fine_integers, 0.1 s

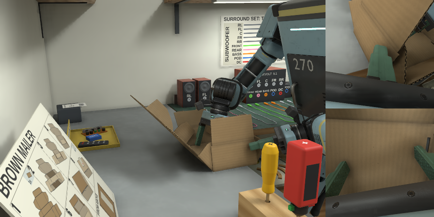R 408 -124 837, 33 11 -94, 33 -95 0, 110. L 327 27 885, 83 -45 -31, -48 -88 -1, 0. Base. Camera 819 807 1230, -25 -94 -24, -96 26 -3
40809,-12417,83737,-29955,-5013,-5348,10963,32676,2730,88461,22647,-5884,16397,0,0,0,0

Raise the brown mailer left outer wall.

40740,-12433,82856,-30015,-4971,-5270,11000,32664,4186,88466,23125,-5235,16535,24,-6,2,1
